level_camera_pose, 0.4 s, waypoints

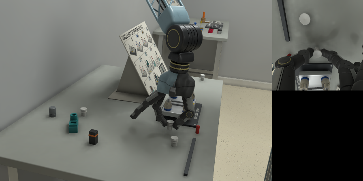R 134 448 911, -6 100 2, -95 -6 30, 15, tips 0 -21 175, 30 117 163, 0 17 177, -30 115 165. Base. Camera 488, 2 35 93, 100 -5 0
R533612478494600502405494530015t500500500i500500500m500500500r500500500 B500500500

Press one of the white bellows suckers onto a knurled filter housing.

R534596480495600502405494530000t500524489i500487509m500463479r500491506
